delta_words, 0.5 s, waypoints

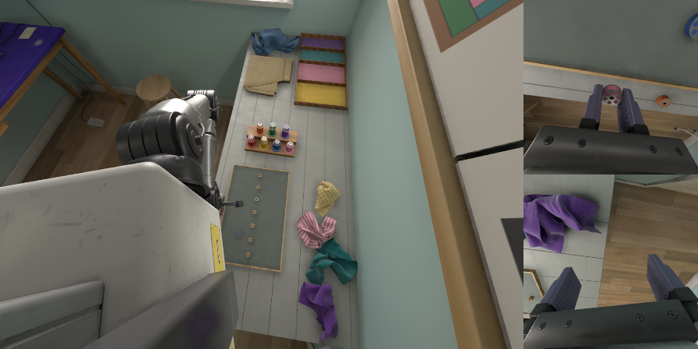R 194 666 -344, 0 100 0, 20 0 -98, 94. L -183 756 135, 0 100 0, -15 0 -99, 24. Head 79 69. Camera 814, 0 93 36, 100 0 0

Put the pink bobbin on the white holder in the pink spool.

R right 0 L right 124 up 49 away 122 ccw 1 close 10
